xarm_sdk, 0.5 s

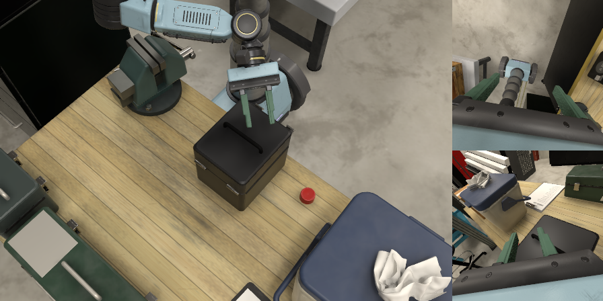R 429 -523 246, 67 -55 -50, -68 -73 -9, 40. L 351 -68 317, 0 0 -100, 0 -100 0, 110. Camera 740 -990 1123, -32 36 -88, 76 65 -1
right.set_servo_cartesian([428.5, -523.5, 245.8, -169.5, -59.5, -51.7])
right.set_gripper_position(309)
left.set_servo_cartesian([350.8, -67.9, 316.7, 179.9, 0.0, 0.0])
left.set_gripper_position(850)

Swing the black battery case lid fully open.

right.set_servo_cartesian([404.4, -551.8, 251.7, -169.7, -64.5, -36.9])
left.set_servo_cartesian([350.5, -67.7, 316.5, 180.0, 0.0, 0.0])
